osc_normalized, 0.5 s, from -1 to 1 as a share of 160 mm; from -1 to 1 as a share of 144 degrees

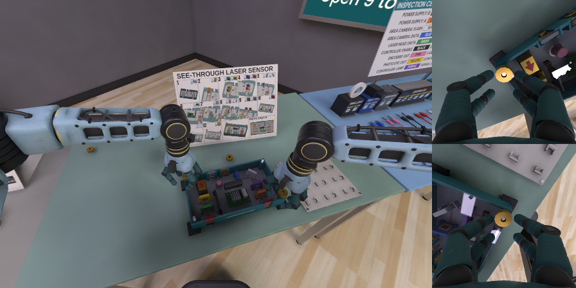R 366 -191 74, -6 6 -100, -77 -64 0, 32, tips 18 -24 131, 19 24 131, -19 24 131, -19 -24 131. L 418 103 74, -8 3 -100, -33 -94 0, 32, tips 19 24 131, 19 -24 131, -19 -24 131, -19 24 131. Base. Head 0 47. Camera 133 0 549, 68 0 -73, 0 -100 0

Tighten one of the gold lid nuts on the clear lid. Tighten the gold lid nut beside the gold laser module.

[0.001, -0.003, -0.001, 0.000, 0.000, 0.011, 0.53, 0.000, 0.025, 0.000, 0.000, -0.028, 0.001, 0.000, -0.032, 0.000, 0.000, 0.032, 0.000, -0.001, -0.003, -0.003, 0.001, 0.000, 0.012, 0.53, 0.000, -0.027, 0.000, 0.000, 0.030, 0.000, 0.000, 0.027, 0.000, 0.000, -0.023, 0.000, 0.000, 0.000, 0.000, 0.000, 0.000]
